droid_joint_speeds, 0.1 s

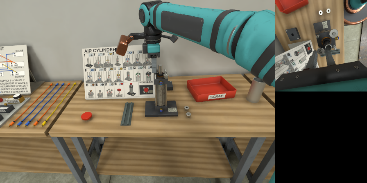R joints -16 -2 90 0 92 -61, 610 159 226, 0 0 -100, -98 22 0, 26. Base. Camera -18 317 539, 83 -10 -56, -17 -98 -9

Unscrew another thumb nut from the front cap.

[-0.01, 0.01, -0.01, -0.08, 0.02, 2.08, 0.66, 0.000, 0.000, 0.00]
